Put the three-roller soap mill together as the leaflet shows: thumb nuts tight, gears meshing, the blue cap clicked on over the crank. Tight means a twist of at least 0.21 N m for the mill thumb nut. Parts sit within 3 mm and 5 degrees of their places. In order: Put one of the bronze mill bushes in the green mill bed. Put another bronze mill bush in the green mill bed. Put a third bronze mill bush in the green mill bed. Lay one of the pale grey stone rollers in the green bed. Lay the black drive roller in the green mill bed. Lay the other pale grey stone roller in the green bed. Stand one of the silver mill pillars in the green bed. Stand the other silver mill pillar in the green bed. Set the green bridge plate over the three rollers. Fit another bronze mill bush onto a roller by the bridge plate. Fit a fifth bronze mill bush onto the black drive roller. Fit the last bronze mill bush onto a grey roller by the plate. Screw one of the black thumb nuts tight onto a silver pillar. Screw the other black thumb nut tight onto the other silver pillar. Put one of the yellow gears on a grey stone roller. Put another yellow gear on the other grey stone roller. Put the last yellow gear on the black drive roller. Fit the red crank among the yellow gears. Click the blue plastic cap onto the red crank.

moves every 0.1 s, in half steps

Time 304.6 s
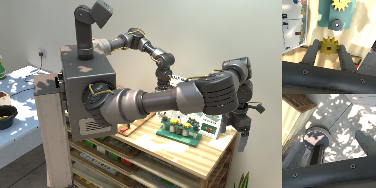C529 R587673463500600500529500404110e550596415 L536725610500600500442500419043e493631648

L594488433500490498500e582490422
Re500502500 L592490431500490500500e575500416
L588496433500490500500e569504414
L577504442500488498500
L550516463500490498500
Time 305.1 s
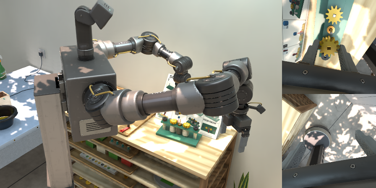C529 R587673463500600500529500404110e550597415 L559724594500600500450500413043e511631627

L521534481
L504534496
L500520502
L500508502
hold
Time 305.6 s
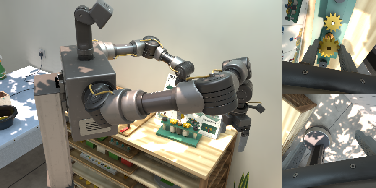C529 R587673463500600500529500404110e550596415 L560730593500600500451500413043e514635622

hold
hold
hold
L498502500
L498508500
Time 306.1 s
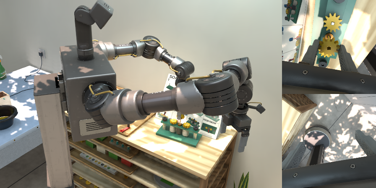C529 R587673463500600500529500404110e550596415 L560730592500600500451500413043e514635622

L500512500
L500512498
L500510498
L500508498
L500508500
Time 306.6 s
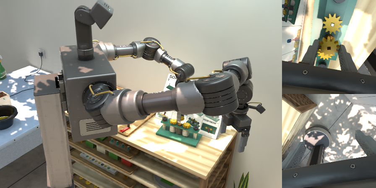C529 R587673463500600500529500404110e550596415 L560733592500600500451500413043e514637622

hold
L500504500
L500502500
L500504500
hold
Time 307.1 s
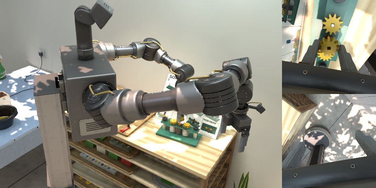C529 R587673463500600500529500404110e550596415 L560734592500600500451500413043e514638622

L500504500
L500506500500498500500
L500510498
L500510498
L498510500
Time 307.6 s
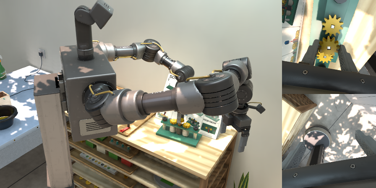C529 R587673463500600500529500404110e550596415 L560736592500600500452500412043e514639621

L498510500
L500508502
L500508502
L500508500
L500506500
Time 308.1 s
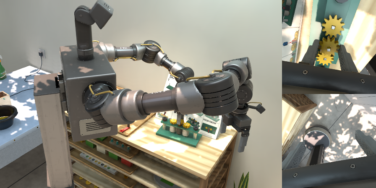C529 R587673463500600500529500404110e550596415 L560738592500600500452500412043e514641621

L500504500
hold
L498504500
hold
L500504500
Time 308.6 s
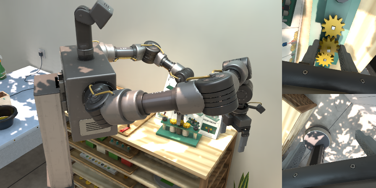C529 R587673463500600500529500404110e550596415 L560739592500600500452500412043e514642620

L500504500
L500508500
L498508500
L498508500
L500506500
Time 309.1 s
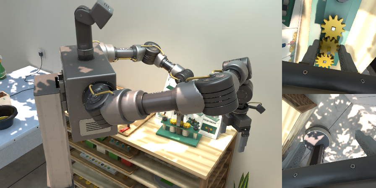C529 R587673463500600500529500404110e550596415 L560741592500600500452500412043e514643620

L500506500
hold
L500502500
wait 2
L500502500500500500514
L500502500500500500512
hold
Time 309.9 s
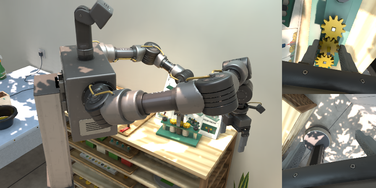C529 R587673463500600500529500404110e550596415 L560741592500600500452500412051e514643620

hold
L500490500
L498476500
L496458500500504500500e497464510
L494442500500514500500
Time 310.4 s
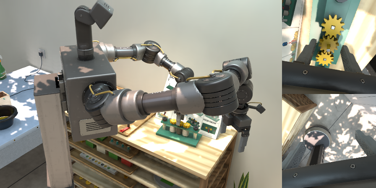C529 R587673463500600500529500404110e550596415 L560737592500600500451500413055e514640621

L474448503500530500494
L444468507500548500500
L417490511500560500488
L405502515500562502500
L399508516500560502494
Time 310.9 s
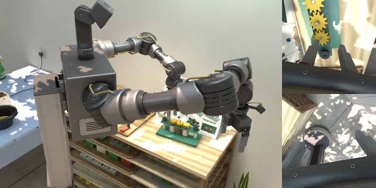C529 R587673463500600500529500404110e551596415 L545730594500600501420501440043e507633632

L399514514498556502500e459498552
L399520512498554502495e459502546
L401522512500552502500e459506544
L401524514500552500500e460510540
L397530516500554500500
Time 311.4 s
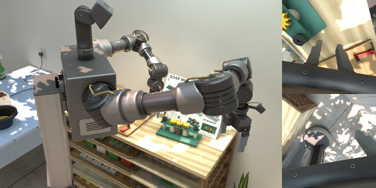C529 R587674463500600500529500404110e550597415 L519735598500600500401500484032e497634644

L397528516500554500500
L399528512500552502500
L403528513500552502500
L407530513500554502500
L411534513500556500500e438552533
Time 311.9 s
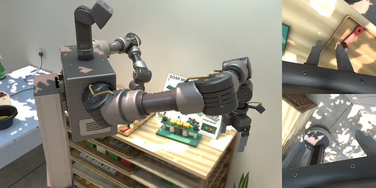C529 R587673463500600500529500404110e550596415 L494742601500600500405500532032e485641653

L415538515500556500500
L429538514500552500500
L451534509500544500500
L474528503500530500500
L490522501500514500500
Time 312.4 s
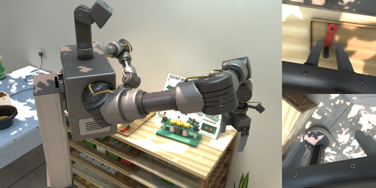C529 R587673463500600500529500404110e550596415 L478751604500600500426500567032e473652658

L500514500
hold
L500500500500500500500
hold
hold
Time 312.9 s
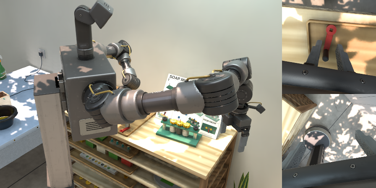C529 R587673463500600500529500404110e550596415 L478753604500600500427500569032e472653658

L498508498
L498518496
L498526494
L498528494
L498526498
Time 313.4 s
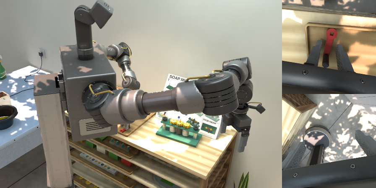C529 R587673463500600500529500404110e550596415 L478758603500600500427500569032e472657657

L498524500
L500518500
L500512500
hold
hold
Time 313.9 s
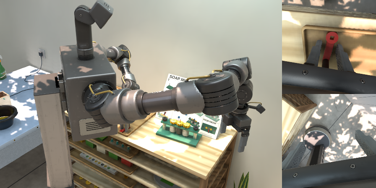C529 R587673463500600500529500404110e550596415 L478762603500600500427500569032e471660657

hold
L500500500500498500476
hold
L498500500500500500500
hold
hold
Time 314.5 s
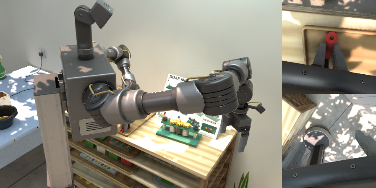C529 R587673463500600500529500404110e550596415 L478762603500600500427500568015e471660657

hold
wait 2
L500486500
L502472500500502500500
L506452498500514500500
L512438497500530500500
